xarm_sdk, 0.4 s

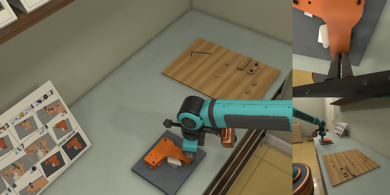R 446 262 52, 0 -1 -100, 73 -68 1, 5. Camera -65 717 1060, 60 -34 -73, -53 -85 -4
arm.set_servo_cartesian([446.3, 262.0, 52.0, 179.6, 0.4, 46.9])
arm.set_gripper_position(41)

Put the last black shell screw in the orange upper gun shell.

arm.set_servo_cartesian([446.4, 262.1, 50.9, 179.7, 0.4, 45.7])
arm.set_gripper_position(2)
